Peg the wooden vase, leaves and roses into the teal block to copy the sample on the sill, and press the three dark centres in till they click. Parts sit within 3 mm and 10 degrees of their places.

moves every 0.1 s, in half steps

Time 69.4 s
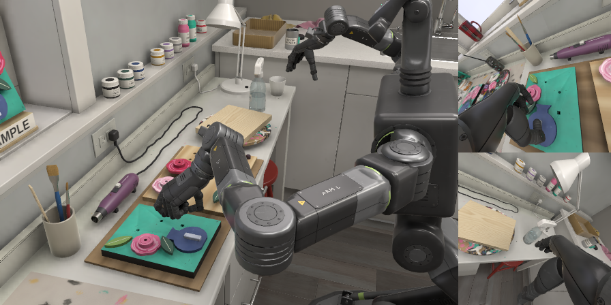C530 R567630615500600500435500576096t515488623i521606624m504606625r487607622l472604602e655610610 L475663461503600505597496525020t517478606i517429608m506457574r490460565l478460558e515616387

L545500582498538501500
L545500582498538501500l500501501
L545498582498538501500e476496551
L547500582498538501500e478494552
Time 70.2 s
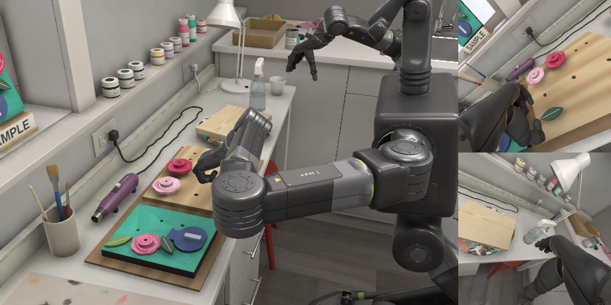C530 R567630615500600500435500576096t515488623i521606624m504606625r487607622l472604602e655610610 L494667495502600499596498473020t517478606i517429608m506457574r490460566l478461559e506618409

L510536517500510500500
L504526503
L503514496
L501506497
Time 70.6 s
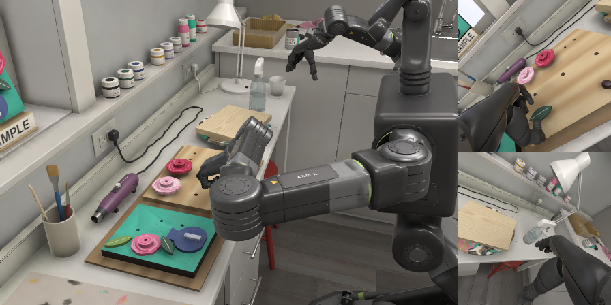C530 R567630615500600500434500576096t515488623i521606624m504606625r487607622l472604602e655610610 L495673498502600499595498468020t517478606i517429608m506457574r490460566l478461559e506621411

hold
hold
hold
L501510497
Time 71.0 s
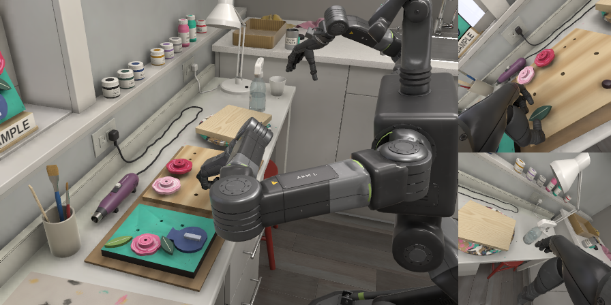C530 R567630615500600500435500576096t515488623i521606624m504606625r487607622l472604602e655610610 L495673498501600499595498468020t517478606i517429608m506457574r490460566l478461559e506622411

L501520497500498500500
L501522497
L502518499
L502514499
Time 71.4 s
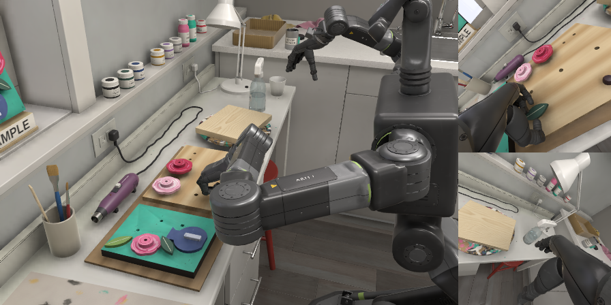C530 R567630615500600500435500576096t515488623i521606624m504606625r487607622l472604602e655610610 L495678498502600499595498469020t517478606i517429608m506457574r490460566l478461559e506624411

L501510497
L501504497
hold
hold
Lt500497500i500503500
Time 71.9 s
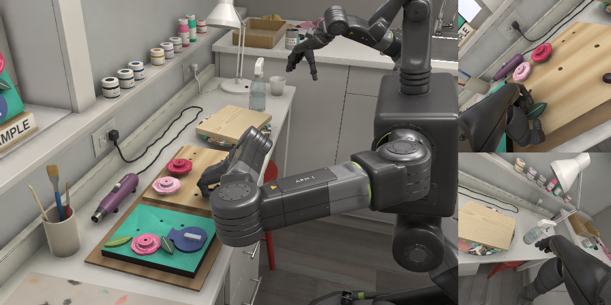C530 R567630615500600500435500576096t515488623i521606624m504606625r487607622l472604602e655610610 L495679498502600499595498469020t517478606i517429608m506457574r490460566l478461559e506625411

Lt500495500i500505500
Li500505500
Li500505500
Lt501498500i501505500
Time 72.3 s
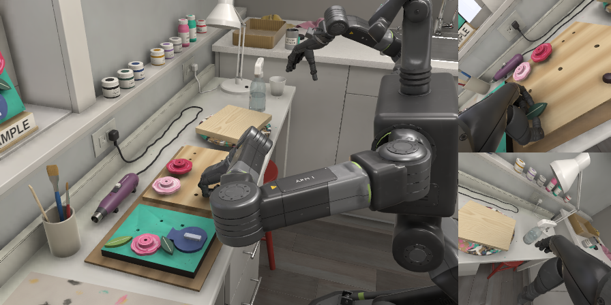C530 R567630615500600500435500576096t515488623i521606624m504606625r487607622l472604602e655610610 L495679498502600499595498469013t517473606i517434608m506457574r490460566l478461559e506625411

Lt500502500i500501500
Lt500499499i500503498m500500499r500500499l501500499
L501500497t500495498i501506497m500500497r500500497l501500497
Lt500492497i501507496
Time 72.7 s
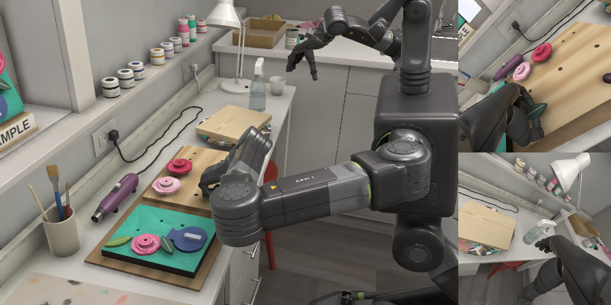C530 R567630615500600500435500576096t515488623i521606624m504606625r487607622l472604602e655610610 L495679498502600499595498469012t517473606i518436607m506457572r490460565l479461558e506625411

Li501506497m500500497r500500497l501500497
Lt501492497i502509497m500500497r500500497l501499497
Lt501493498m500500497
L502492499m500500497r500500497l500500498
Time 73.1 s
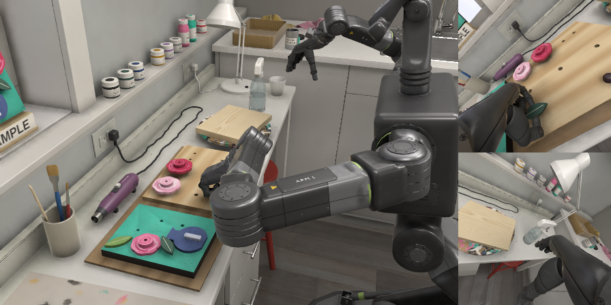C530 R567630615500600500435500576096t515488623i521606624m504606625r487607622l472604602e655610610 L495679498502600499595498469010t517471606i518436608m506457568r490460561l479460554e506625411

L502484499m500500497r500499497l500500498
L501468497e497480499
L497454495i501509496m500500497r500499498l500499498e497470495
L491446486500508500500
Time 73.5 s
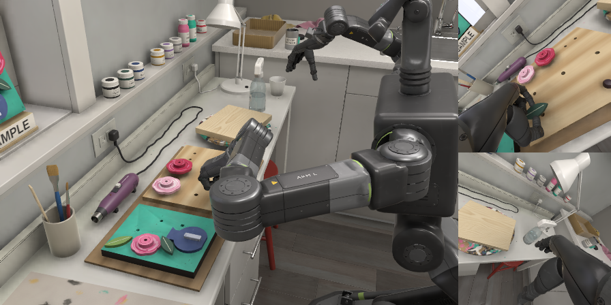C530 R567630615500600500434500576096t515488623i521606624m504606625r487607622l472604602e655610610 L495672497502600499595498469010t517471606i518436608m506457565r490459558l479460552e506622411

L484448475500518500500m500499498r500499498l500499499
L475460461502526499500
L467472454502532499500
L465484450500536500500m500499499r499499499l500499500
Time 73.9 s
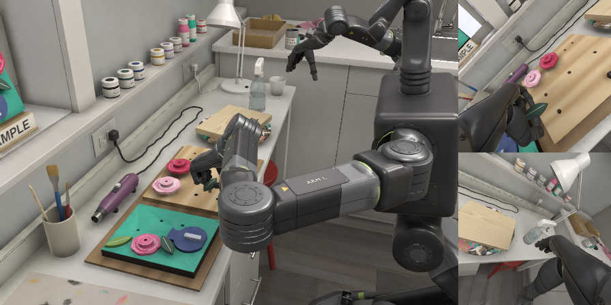C530 R567630615500600500435500576096t515488623i521606624m504606625r487607622l472604602e655610610 L489665489502600499587498450011t517471606i518436608m506456563r490458556l479459551e509617399

L466490452500536500500
L467496454500536500500
L467498454500536500500
L468500451500536500500e527492454
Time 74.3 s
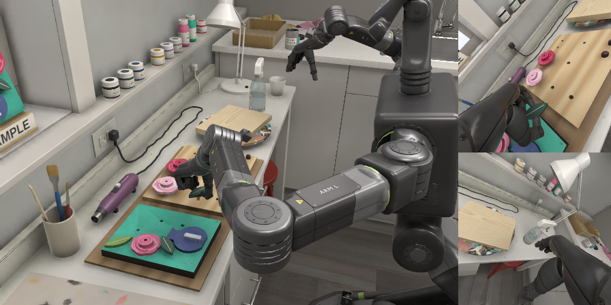C530 R567630615500600500435500576096t515488623i521606624m504606625r487607622l472604602e656610610 L482665480502600498570497429011t517471606i518436608m506455562r490458556l478458551e515616387

L468502451503534501500
L465506450503534501500
L466512452501534502500
L473522462500528500500
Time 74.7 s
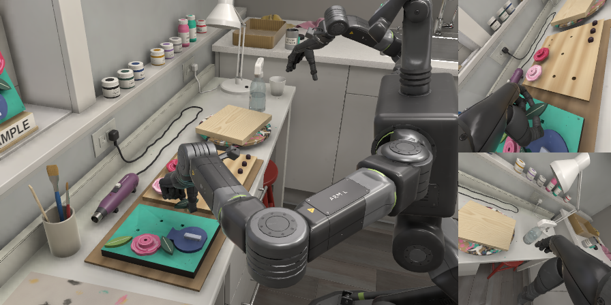C530 R567630615500600500435500576096t515488623i521606624m504606625r487607622l472604602e655610610 L475667470501600499551499414011t517471606i518436608m506455562r490458556l478458551e520616380

L481530474500520500500
L491530485500512500500
L497522495
L502514499
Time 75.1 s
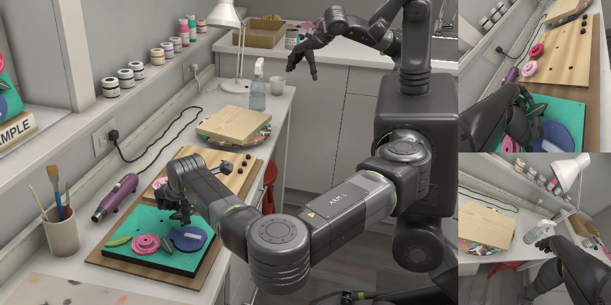C530 R567630615500600500435500576096t515488623i521606624m504606625r487607622l472604602e655610610 L473673467501600499545498411011t518471606i518436608m506455562r490458556l478458551e521619379

L502506499
hold
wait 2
L499498498498498496500
L499502498495498489500
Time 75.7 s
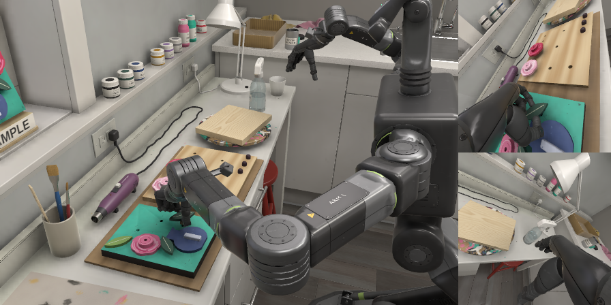C530 R567630615500600500435500576096t515488623i521606624m504606625r487607622l472604602e655610610 L473673467502600498545498411011t518471606i518436608m506455562r490458556l478458551e521619379

L499504498496498486500
L500504500
L499504498
L502502499
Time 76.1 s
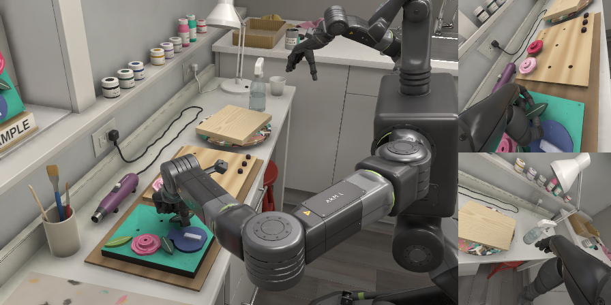C530 R567630615500600500435500576096t515488623i521606624m504606625r487607622l472604602e655610610 L472674467508600496546493411011t518471606i518436608m506455562r490458556l478458551e519619381

L502502499
L502502499
L501506497
L501508497
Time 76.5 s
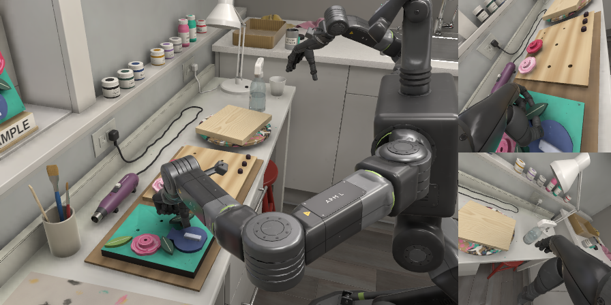C530 R567630615500600500435500576096t515488623i521606624m504606625r487607622l472604602e655610610 L472676467508600496546493411011t518471606i518436608m506455562r490458556l478458551e519620381

L501508497
L502504499
hold
hold
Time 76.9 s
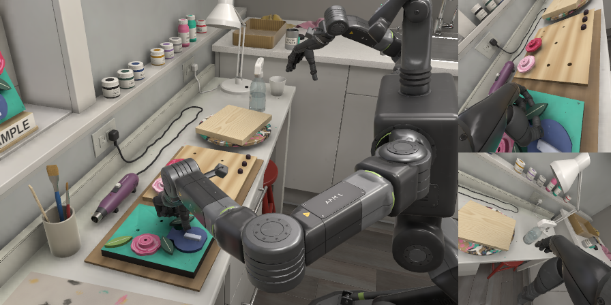C530 R567630615500600500435500576096t515488623i521606624m504606625r487607622l472604602e655610610 L473677467508600496546493411011t518471606i518436608m506455562r490458556l478458551e520620381

L502500499i501508497r500499500
Lt500497499i500503499
L499500498t500501500i500499500r500501500
L499500498r500501500
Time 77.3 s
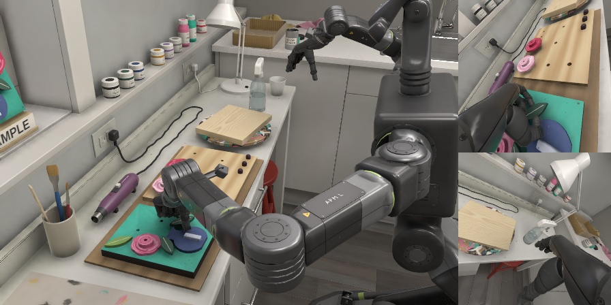C530 R567630615500600500435500576096t515488623i521606624m504606625r487607622l472604602e655610610 L473677467508600496546493411012t517472607i518435608m506455562r490457556l478458551e519620381

Lt500502500i500499499
L502498499t500503500i500498499
L502492499t499505500i499495499m500500501
L502486499t499505500i499495500m500501505r500501504l500500503
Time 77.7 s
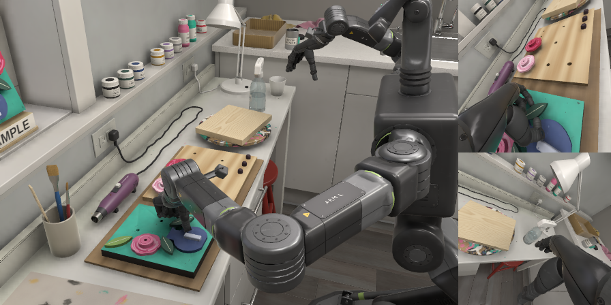C530 R567630615500600500435500576096t515488623i521606624m504606625r487607622l472604602e655610610 L473677467508600496546493411016t517475607i518433607m506455562r490458556l478458551e519620381

L502476499t499502500m500501506l501502505
L500466500500498500500m500500506r500501507l500501503e498482501
L497456508500494500500m500500506l501502504
L495450518500488500500m500500505r500500504l500501504
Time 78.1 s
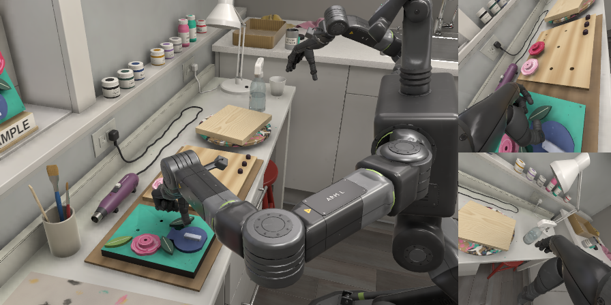C530 R567630615500600500435500576096t515488623i521606624m504606625r487607622l472604602e656610610 L472671468508600497548493412021t516478607i517428607m506456570r490460563l478460556e519617381

L491456533499480503500m500501504r500500502l501501503
L487468544499470503500r500500502l500500502
L484480550499466503500
L484488550500464504500
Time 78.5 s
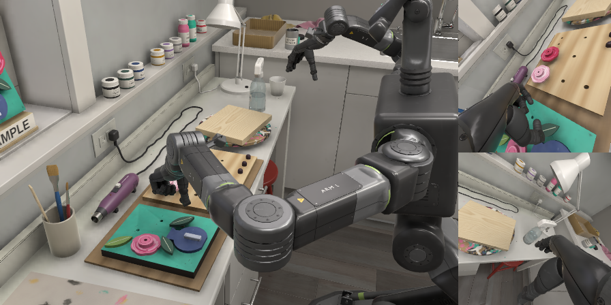C530 R567630615500600500435500576096t515488623i521606624m504606625r487607622l472604602e656610610 L469664476507600497564493423020t516478607i517428607m506457574r490460566l478461559e515615388

L484492550500464504500
L485496549502464504500
L485498547499464503500e476490553
L486498546499464503500e476488558
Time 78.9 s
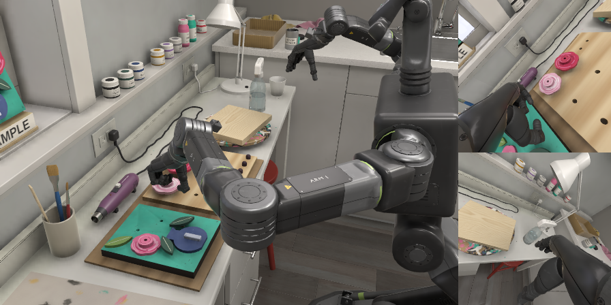C530 R567630615500600500435500576096t515488623i521606624m504606625r487607622l472604602e655610610 L466663487506600499582495443020t516478607i517428607m506457574r490460566l478461559e509614399

L486496546500464504500
L486500546500464504500
L485498547500464504500
L485500549499464503500
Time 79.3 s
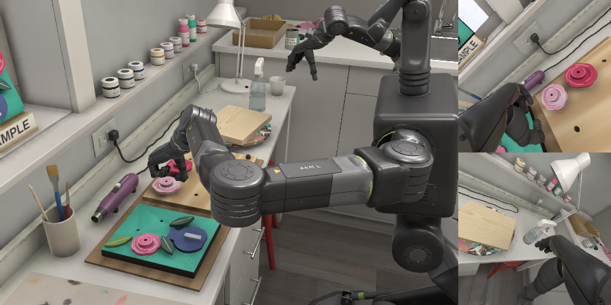C530 R567630615500600500435500576096t515488623i521606624m504606625r487607622l472604602e655610610 L463663496503600500593497463020t516478607i517428607m506457574r490460566l478461559e505613412

L484504552499464503500
L484510550500466504500
L487518539500472504500
L490524527501480502500
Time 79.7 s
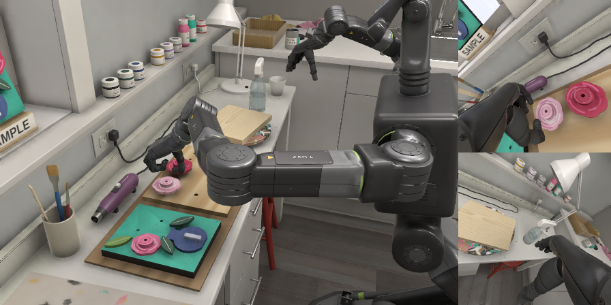C530 R567630615500600500435500576096t515488623i521606624m504606625r487607622l472604602e655610610 L459666508501600500599499490020t516478607i517428607m506457574r490460566l478461559e503614428

L495526513501490502500
L499522503
L501512497e501500502
L503504496500500500500
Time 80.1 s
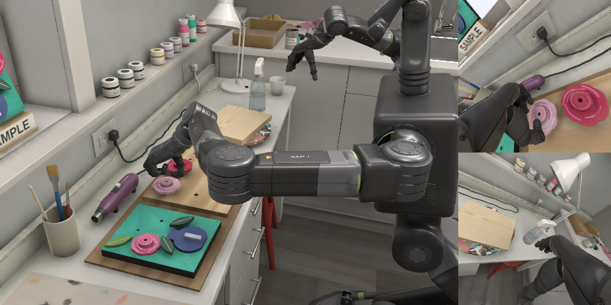C530 R567630615500600500434500576096t515488623i521606624m504606625r487607622l472604602e655610610 L458671510501600500600499494020t516478607i517428607m506457574r490460566l478461559e503616431

hold
hold
L499498498
hold
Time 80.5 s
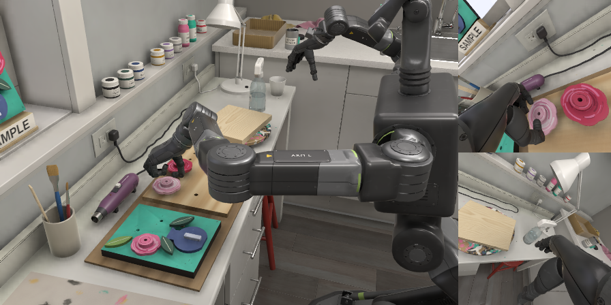C530 R567630615500600500435500576096t515488623i521606624m504606625r487607622l472604602e655610610 L458671510501600500600499494020t516478607i517428607m506457574r490460566l478461559e503616431

L501498497t500503500i500497500
L501504497t499507500i499493500
L501510497
L501512497t500504500
